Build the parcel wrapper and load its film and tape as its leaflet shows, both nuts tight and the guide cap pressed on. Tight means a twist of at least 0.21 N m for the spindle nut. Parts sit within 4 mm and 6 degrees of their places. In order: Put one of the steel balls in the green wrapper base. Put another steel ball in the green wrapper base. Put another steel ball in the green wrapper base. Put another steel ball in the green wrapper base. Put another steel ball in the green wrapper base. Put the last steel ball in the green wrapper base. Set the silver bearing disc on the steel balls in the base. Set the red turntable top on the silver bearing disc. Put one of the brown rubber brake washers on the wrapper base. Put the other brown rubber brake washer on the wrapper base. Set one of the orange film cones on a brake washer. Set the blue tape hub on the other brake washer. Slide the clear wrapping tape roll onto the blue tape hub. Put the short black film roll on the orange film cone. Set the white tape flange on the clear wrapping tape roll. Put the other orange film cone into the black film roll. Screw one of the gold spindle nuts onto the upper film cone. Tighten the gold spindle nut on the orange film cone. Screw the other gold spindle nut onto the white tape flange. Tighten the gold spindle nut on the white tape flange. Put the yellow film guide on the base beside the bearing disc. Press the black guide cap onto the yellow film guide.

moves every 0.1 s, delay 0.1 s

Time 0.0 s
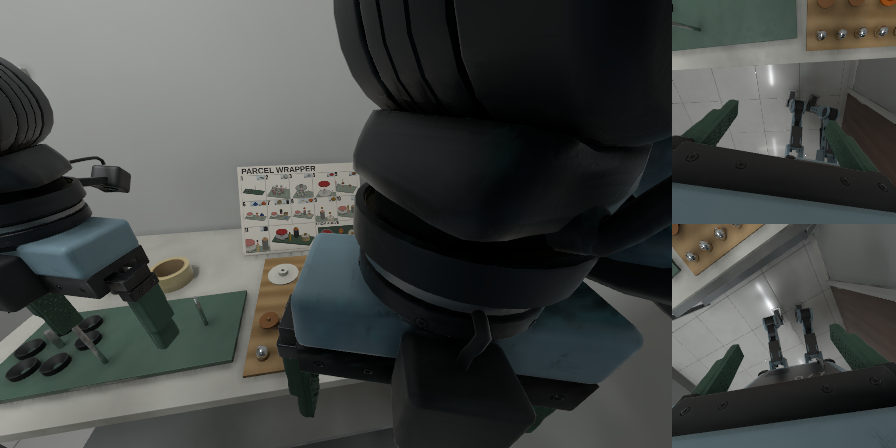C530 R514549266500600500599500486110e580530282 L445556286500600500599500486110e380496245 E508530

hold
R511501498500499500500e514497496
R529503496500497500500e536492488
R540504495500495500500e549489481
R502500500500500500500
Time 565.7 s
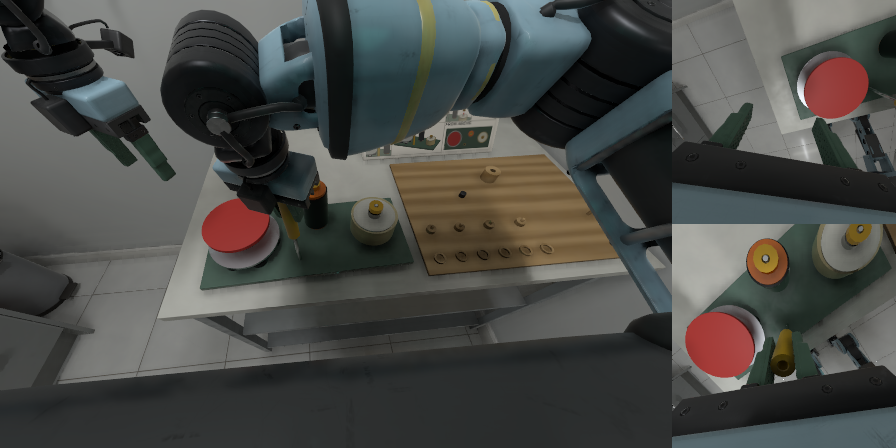C554 R485574306506598518595500469021e558519301 L428561319500600500592500460076e379526263 E495554

R500505500
R500506500
R500506500
R500506500
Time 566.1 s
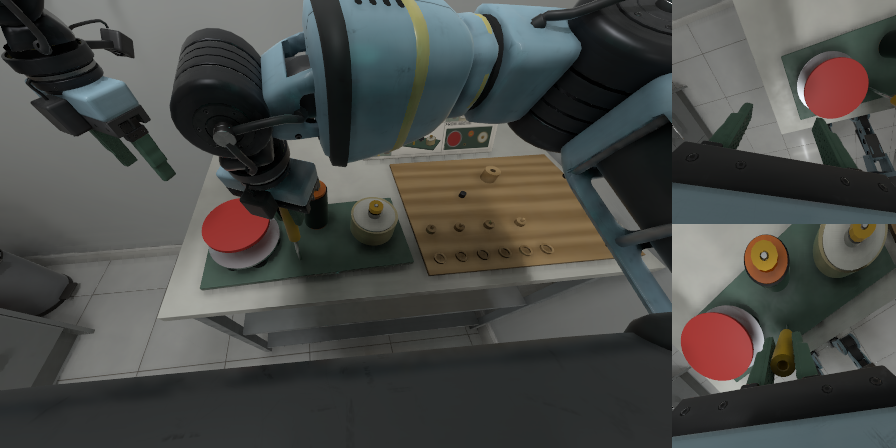C554 R485576306506598518595500469021e558521302 L428561319500600500592500460076e379526263 E495554

R500506501
R500506501
R500506501
R500506501
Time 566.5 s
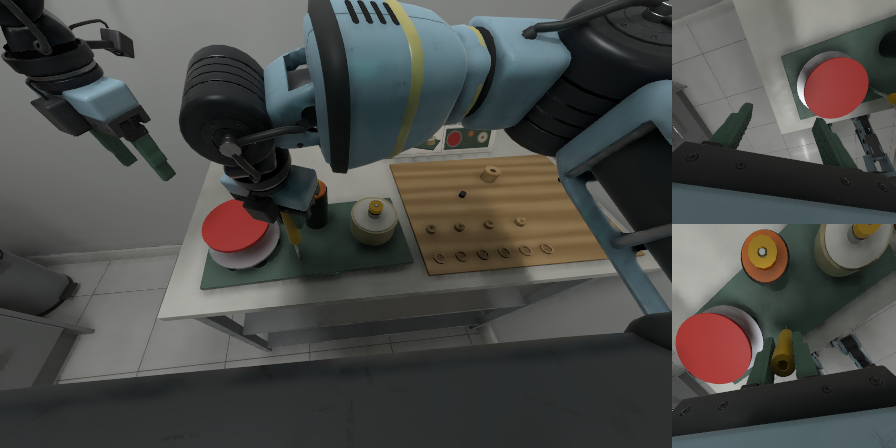C554 R484579306506598518595500469021e558522302 L428561319500600500592500460076e379526264 E495554

R500506500
R500506500
R500506500
R500505499
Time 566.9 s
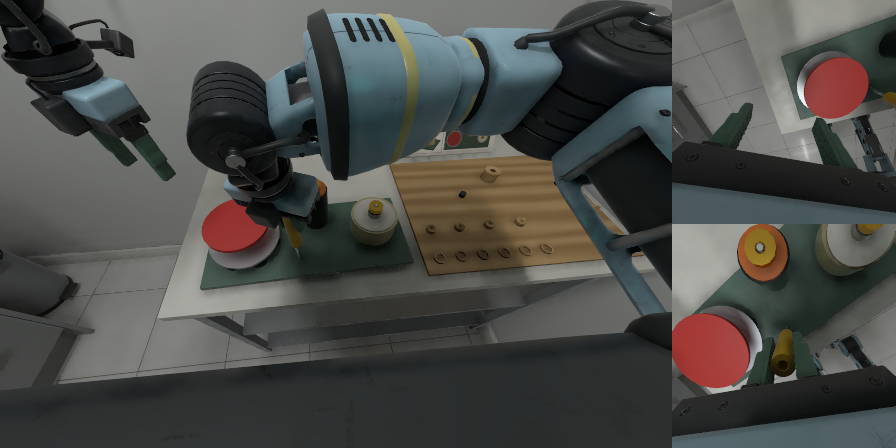C554 R485581306506598518595500469021e558523302 L428561319500600500592500460076e379526263 E495554

R499505499
R499506500
R500506501
R500505500
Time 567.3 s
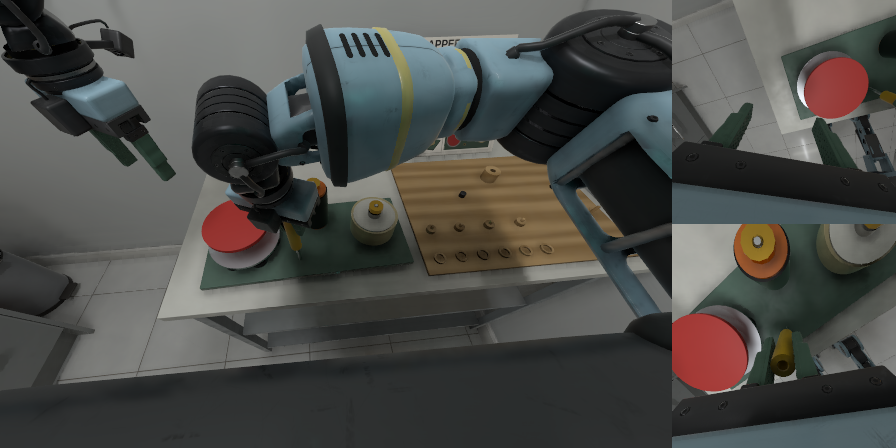C554 R484584306506598518595500469021e558525303 L428561319500600500592500460076e379526263 E495554

R500505500e499500500
R500506500e499499500
R500505501
R500505501
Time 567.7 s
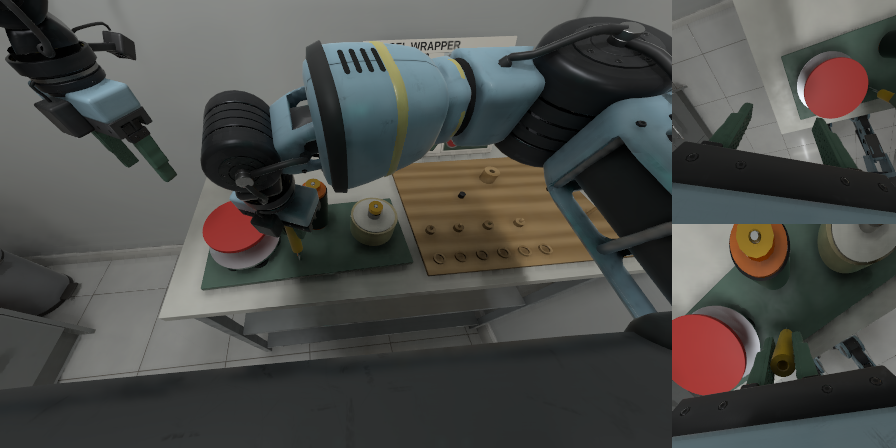C554 R484587306506598518595500469021e557526303 L428562320500600500592500460076e378526264 E495554

R500506501
R500506501
R500506501
R500506500
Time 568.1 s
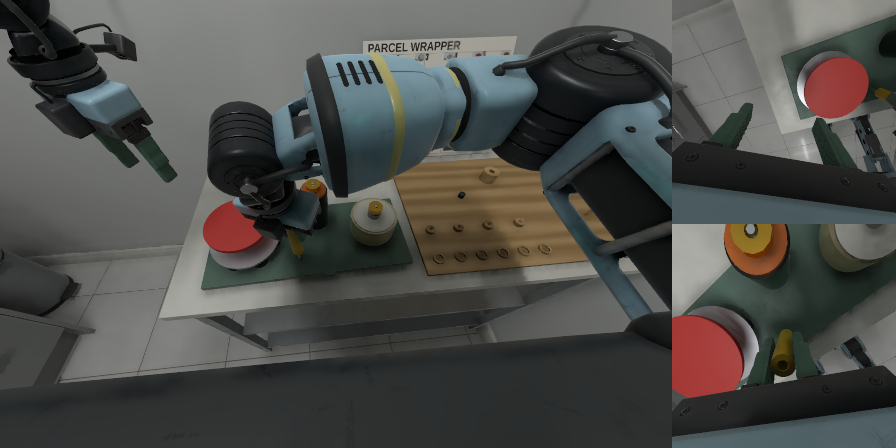C554 R484589306506598518595500469021e557527303 L428562320500600500592500460076e378526264 E495554

R500506500
R500506500
R500505501
R501506500
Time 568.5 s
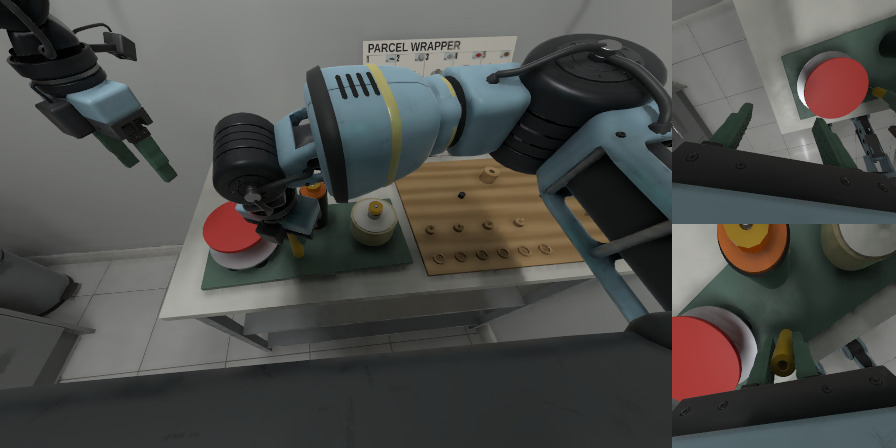C554 R484592306506598518595500469021e557529303 L428562320500600500592500460076e378526264 E495554

R501506501
R500506501
R500506501
R500506501
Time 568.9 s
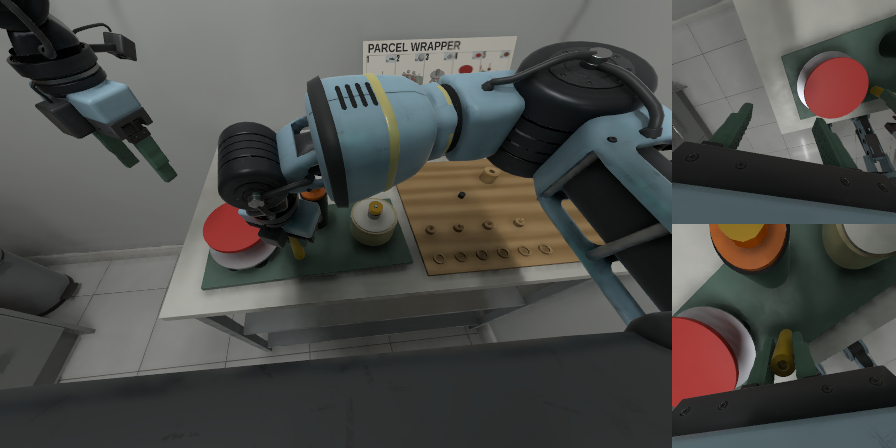C554 R485595306506598519595500469021e557530304 L428562320500600500592500460076e378526264 E495554

R500506501
R500506501
R500505501
R500504501
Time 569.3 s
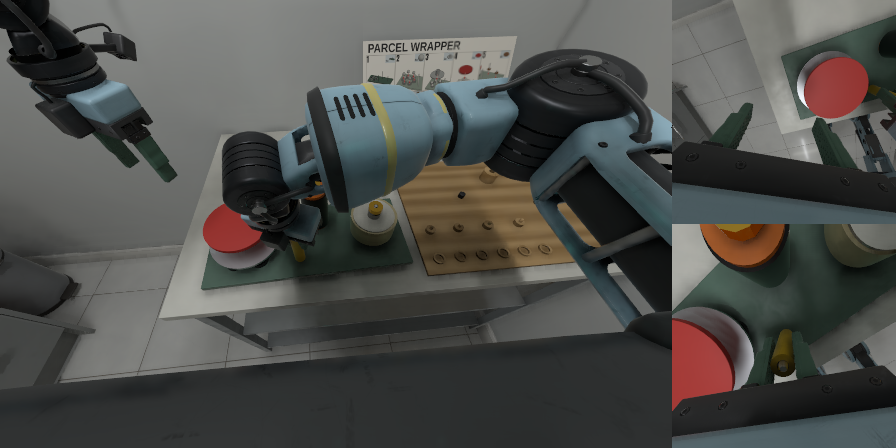C554 R484597306506598519595500469021e557531304 L428562320500600500592500460076e378526264 E495554

R500504501
R500503500
R500503500
R500503500
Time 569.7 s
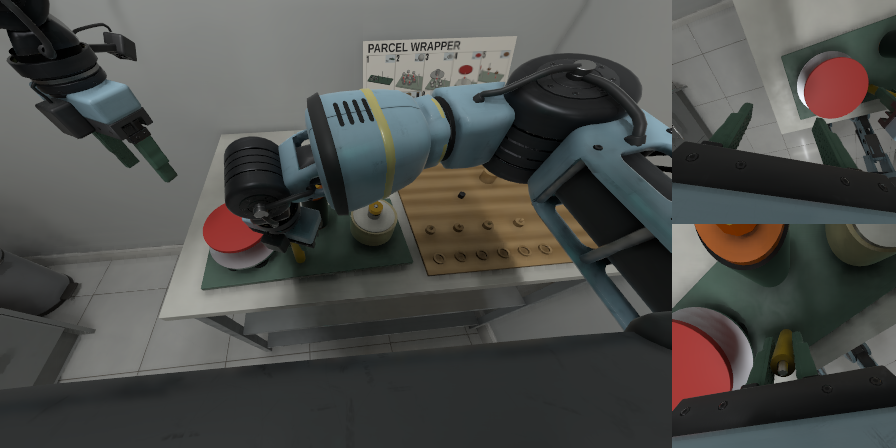C554 R484598306506598519595500469021e557532304 L428562320500600500592500460076e379526264 E495554

R500502500
R500503500
hold
R500500500
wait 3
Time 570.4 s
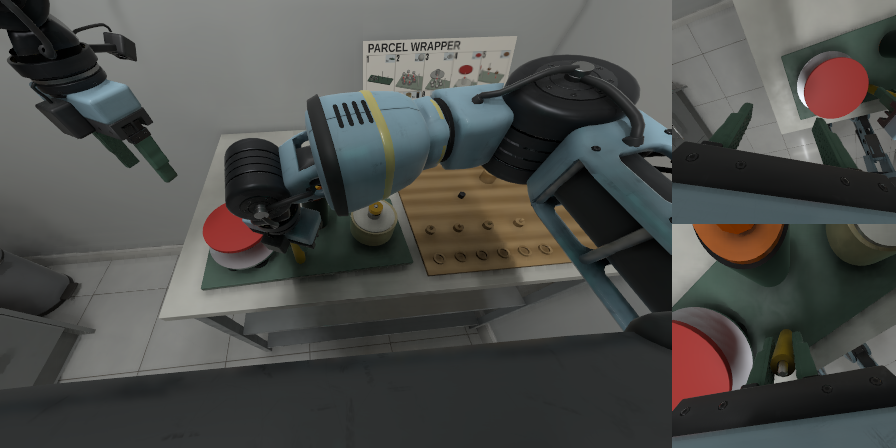C554 R484598306506598518595500469021e557532304 L428562320500600500592500460076e379526264 E495554

hold
hold
R500500500500500500515
hold
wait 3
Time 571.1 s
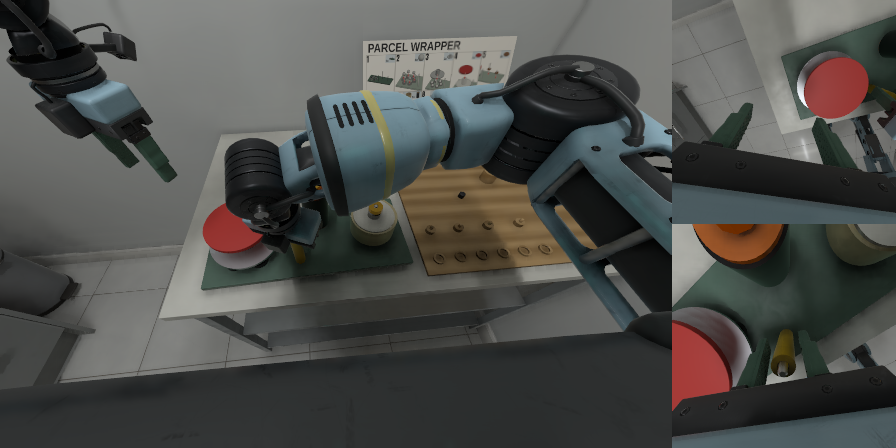C554 R484598306506598519595500469036e557532304 L428562320500600500592500460076e379526264 E495554

hold
R500489501
R500476501
R500464501
R501458502
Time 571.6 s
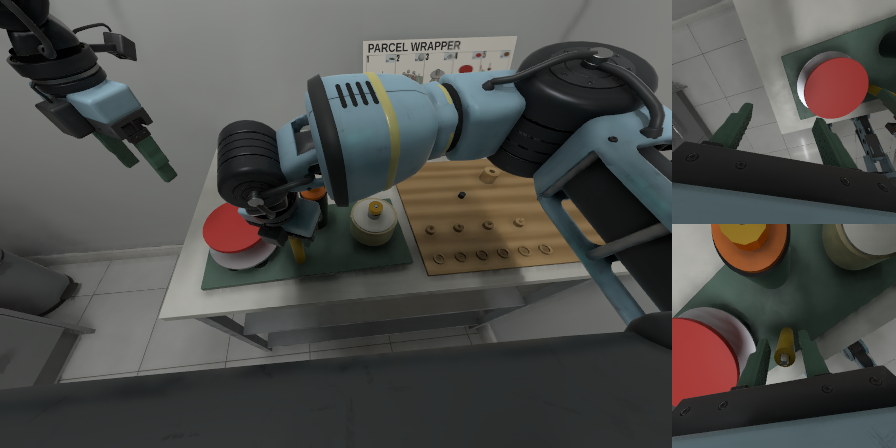C554 R484589306506598519595500469036e558527303 L428562320500600500592500460076e379526264 E495554

R510460504500501500500
R522468506499501500503
R534482509498501501500
R541494512497501501496
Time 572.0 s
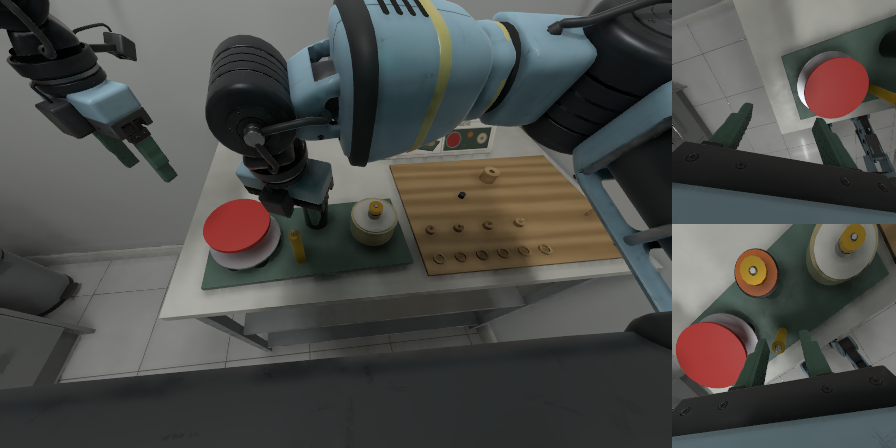C554 R493576309505598517595500468039e568521303 L428562320500600500592500460076e379526264 E495554

R543500513497501500500
R542501512497501500500
R542501512497501501500e542502493
R543501512 Le500500500
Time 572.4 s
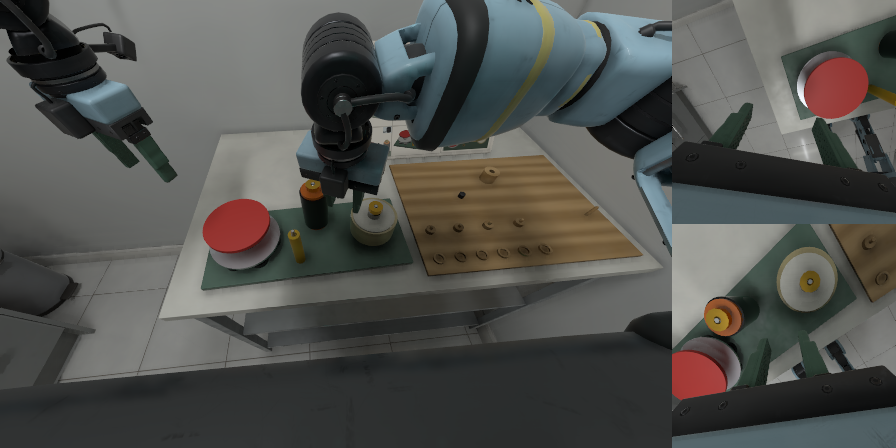C555 R512577315504599513594500467035e586524301 L428563320500600500592500460076e379526264 E495554

R544501513498501500500
R543502514497501500503
R541501517498501501500e534503486
R541506518498501500500e531505486
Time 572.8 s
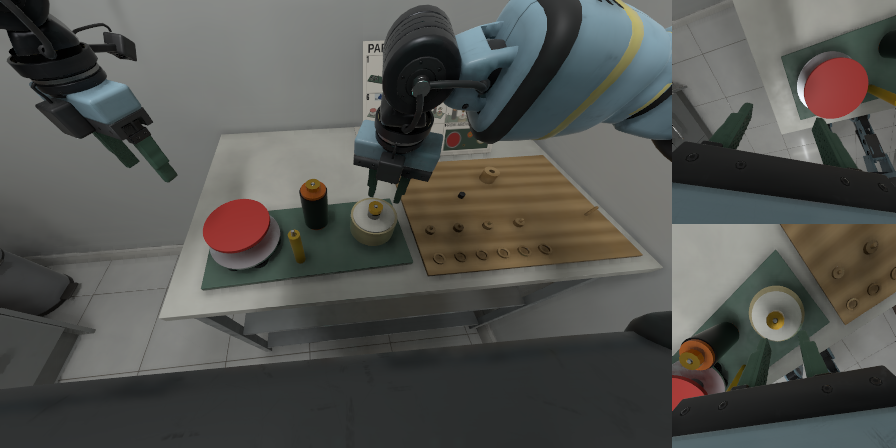C554 R530577321503599510594500466038e603526295 L428562320500600500592500460076e378526264 E495554

R539508520498501500495e527507487
R537510520498500501500e524509487
R537512520498500501500e522509488 Le500499500
R538512519498501500505
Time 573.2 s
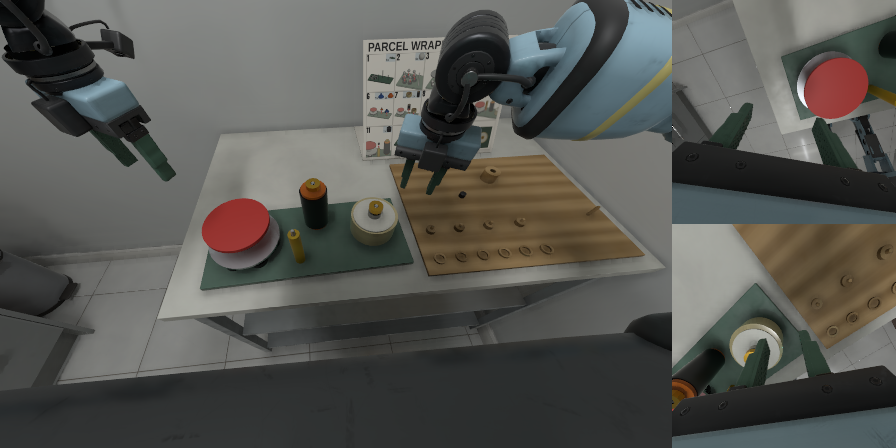C555 R547580329502600506594500465038e614529289 L428561319500600500592500460076e379526264 E495554

R537510520499501500500
R537514520498500500500
R537512521498500501500
R538512520
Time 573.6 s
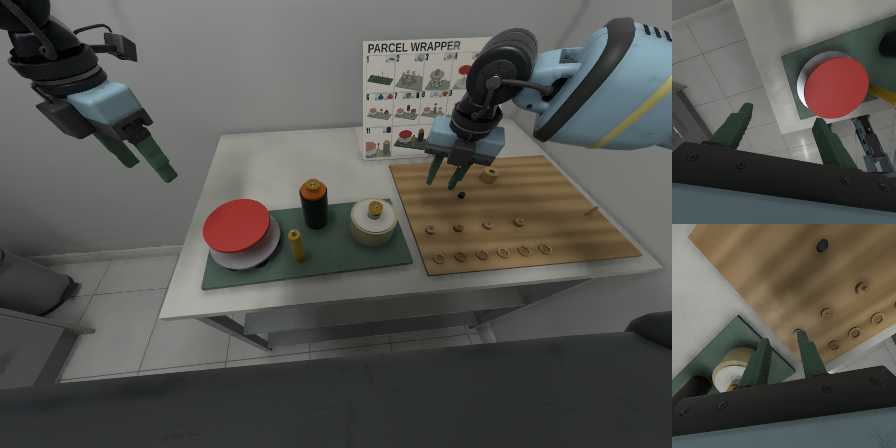C554 R563586338501600503594500465033e621533285 L428562320500600500592500460076e379526264 E495554

R538513520499501500500
R537513521498501500500
R536514521498500501503e503504498
R534518519499500501500e502504499
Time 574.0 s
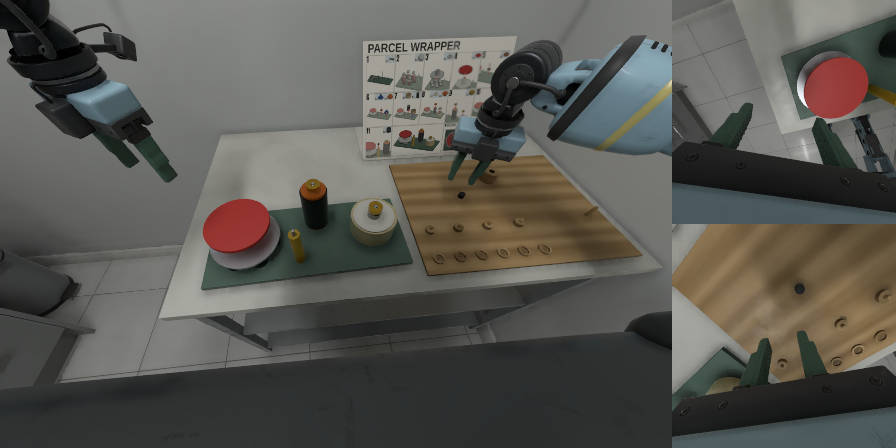C554 R579591347500600500593500464036e623536283 L428562320500600500592500460076e378526264 E495554

R526527514500500500495
R517534509
R509531505
R504521503
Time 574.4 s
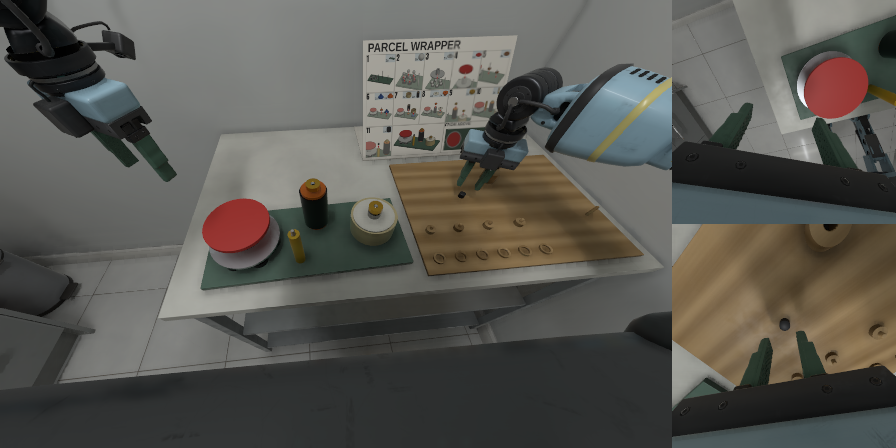C554 R588604351500600500593500464031e623541283 L428561320500600500592500460076e378526264 E495554

R502511501
hold
hold
hold
R500500500500501500503
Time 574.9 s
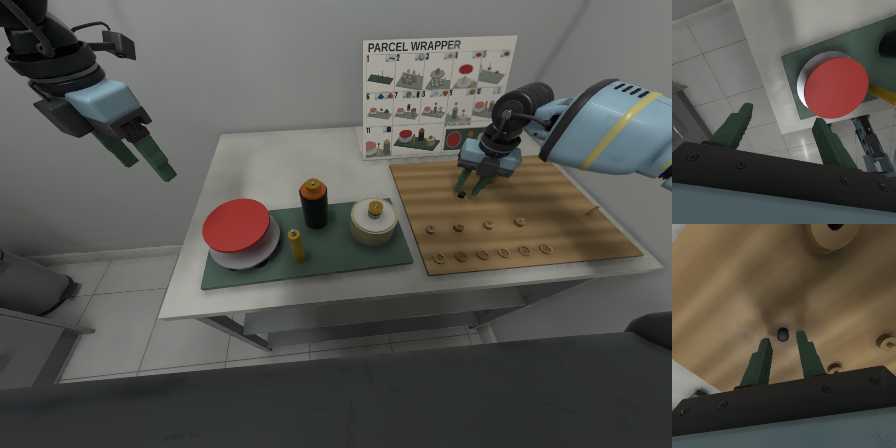C554 R588607351500600500593500464031e623542283 L428562320500600500592500460076e379526264 E495554

R500502501
R500505502500500500495
R500506502
R500506502
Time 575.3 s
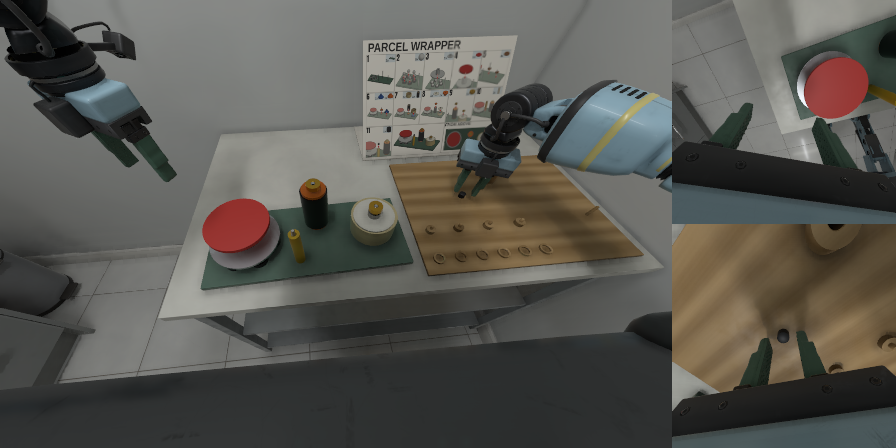C554 R588608352500600500593500464030e623543284 L428562320500600500592500460076e379526264 E495554

R500505501
R500506500
R500506500
R500505500
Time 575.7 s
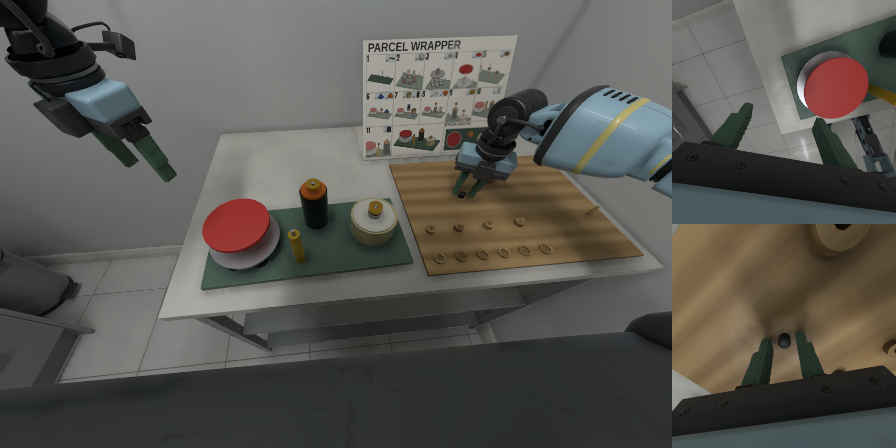C554 R588611352500600500593500464030e622544284 L428562320500600500592500460076e379526264 E495554

R500504500
R500503500
hold
hold
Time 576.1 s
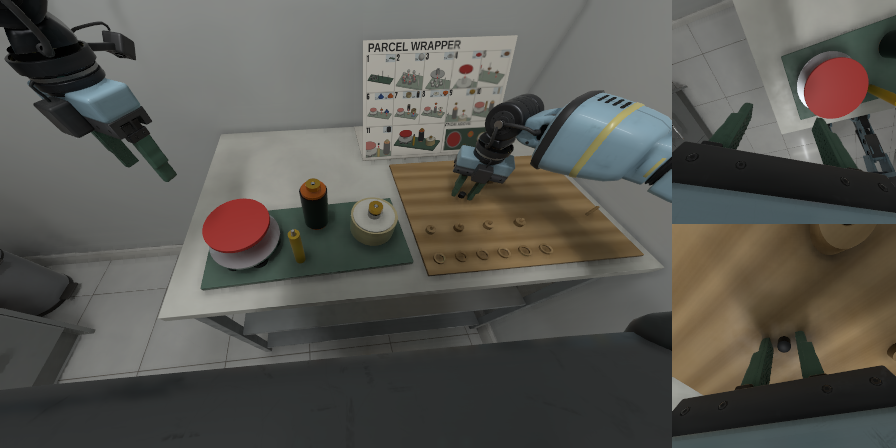C554 R588612352500600500593500464030e622544284 L428562320500600500592500460076e379526264 E495554

hold
R500500500500500500470
hold
hold
hold
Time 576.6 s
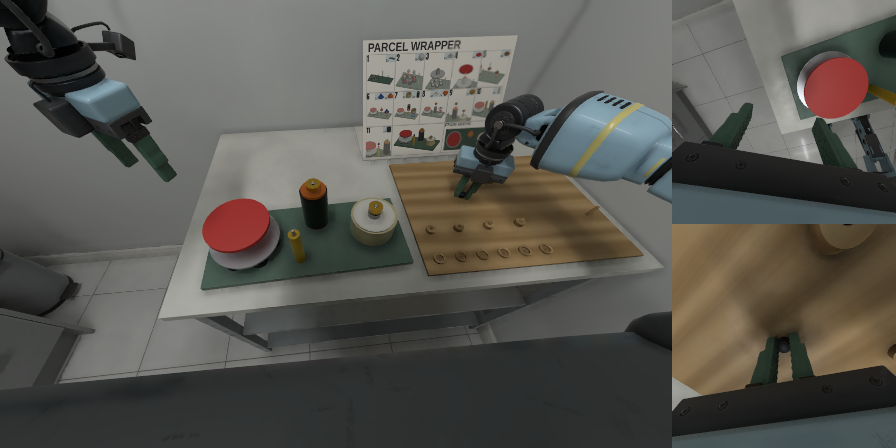C554 R588612352500600500593500464015e622544284 L428562320500600500592500460076e379526264 E495554

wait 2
R500488500
R499476500
R495465498
R489462494
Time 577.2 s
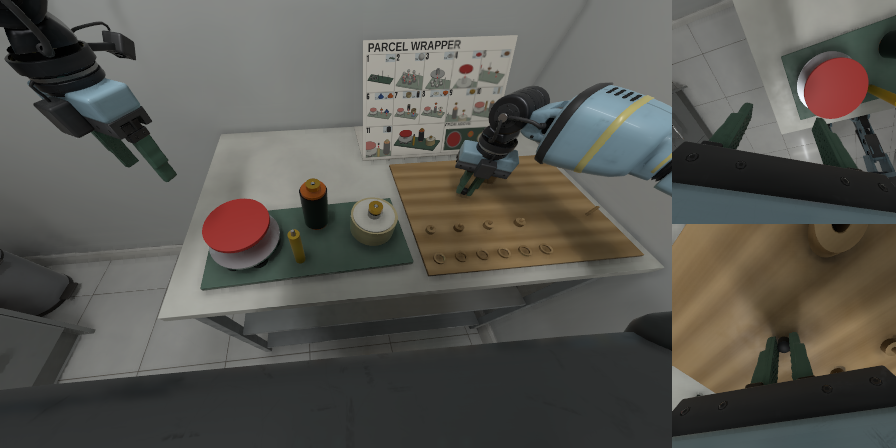C554 R588605352500600500593500464015e623541284 L428562320500600500592500460076e378526264 E495554

R479466489
R470473484e497486502
R465479482e495487503
R464482482
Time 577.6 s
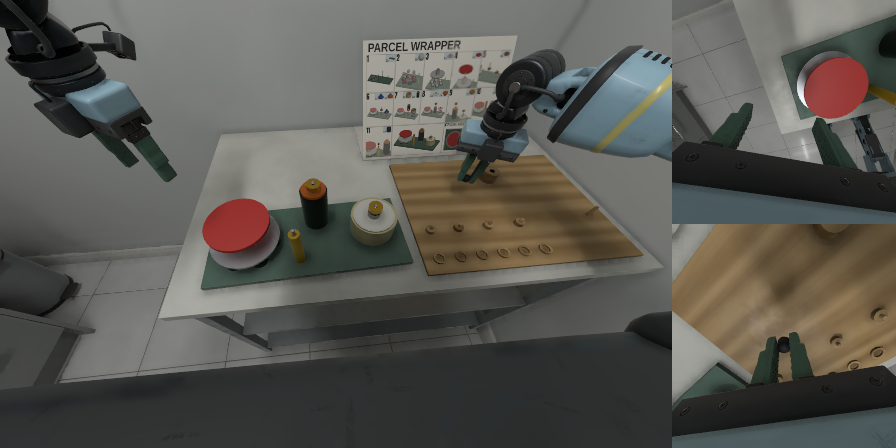C555 R578592347500600501593500464015e622536284 L428562320500600500592500460076e378526264 E495554

R464485482
R464484481
R464483481
R463483481
